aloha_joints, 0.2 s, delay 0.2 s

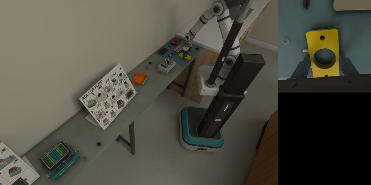R joints -45 33 121 0 25 163, 378 314 898, 0 0 -100, 88 -48 0, 60. Torso joints 556. Base. Camera -1085 603 1947, 65 8 -75, 13 -99 0
[-0.779, 0.584, 2.110, 0.001, 0.443, 2.850, 0.54, 0.556, 0.000, 0.000, 0.000]

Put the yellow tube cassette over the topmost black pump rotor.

[-0.790, 0.524, 2.110, 0.001, 0.504, 2.802, 0.42, 0.556, 0.000, 0.000, 0.000]
